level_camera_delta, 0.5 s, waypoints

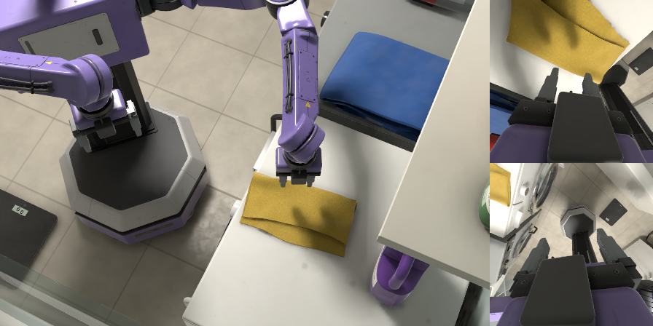R -304 1151 593, 0 100 0, -94 0 -33, 94. L 73 1351 577, -1 100 0, -100 -1 0, 48. Camera 1448, -3 91 42, 100 3 0

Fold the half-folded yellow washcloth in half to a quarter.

R500500500 L519518462499431501500
